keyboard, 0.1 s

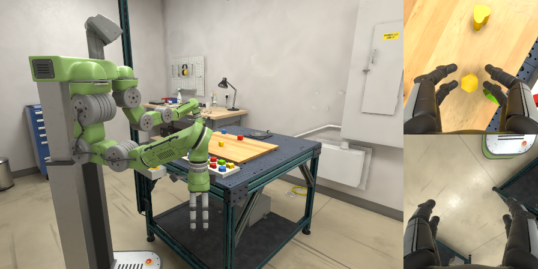R -14 434 662, 0 100 0, -2 0 100, 126, tips 18 -74 147, 18 74 147, -18 74 147, -18 -74 147. L 17 449 1636, 32 94 -12, -36 0 -93, 50, tips 19 33 147, 18 -33 147, -18 -34 147, -18 33 146. Base. Camera 523, 0 25 97, 100 1 0

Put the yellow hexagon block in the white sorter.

L> f3 x1 thumb 0 -1 0 index 0 2 0 middle 0 2 0 ring 0 -2 0
